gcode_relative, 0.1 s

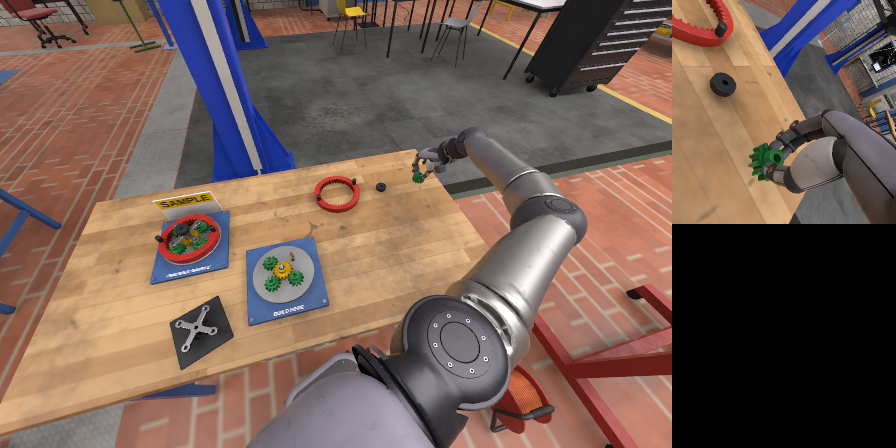R 424 -607 71, 0 0 -100, 100 -6 0, 13, tips 13 26 104, 20 51 105, 5 51 105, -8 36 47. Base. Head -35 54. Camera 110 -46 589, 48 -33 -81, -57 -82 0

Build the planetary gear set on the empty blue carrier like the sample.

G91 G1 X-0.4 Y26.9 Z7.2 A0.0 B0.0 C3.8 S0.0
